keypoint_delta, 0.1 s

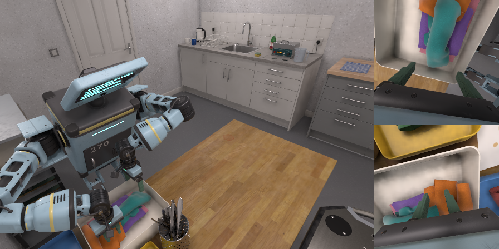R -339 817 457, 0 100 0, -72 0 -70, 37. L -282 743 658, 0 100 0, -74 0 67, 100. Base. Camera 1651, -2 54 84, 100 4 0

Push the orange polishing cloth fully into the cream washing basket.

R514514494498501487495499505 L501496500
